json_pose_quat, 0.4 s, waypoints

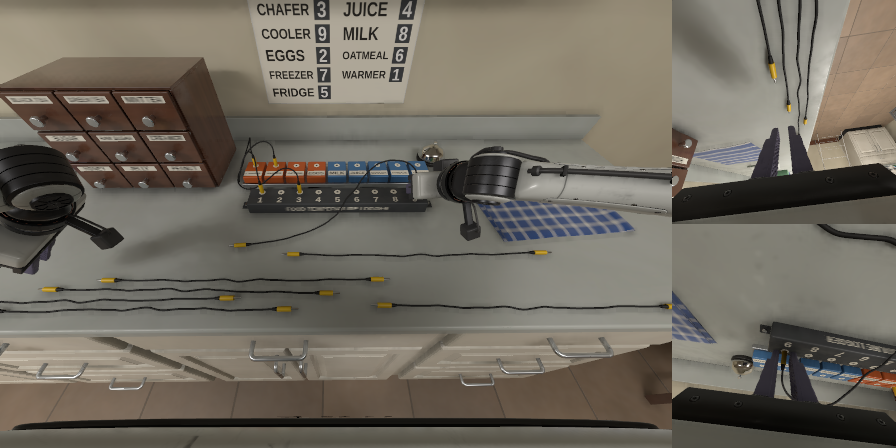R 592 -198 56, 71 7 -70, -9 100 0, 19. L 369 534 85, -1 71 -71, -100 -1 0, 17. Base. Head 0 50. Camera 147 0 449, 64 0 -77, 0 -100 0
{"right": {"position": [0.592, -0.198, 0.056], "rotation": [0.389, -0.043, 0.920, 0.019], "gripper": 0.019}, "left": {"position": [0.369, 0.534, 0.085], "rotation": [0.269, -0.657, 0.649, 0.272], "gripper": 0.017}, "base": [0.000, 0.000, 0.000], "head": [-0.001, 0.873]}

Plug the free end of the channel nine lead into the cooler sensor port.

{"right": {"position": [0.579, -0.199, 0.070], "rotation": [0.386, -0.043, 0.922, 0.019], "gripper": 0.023}}
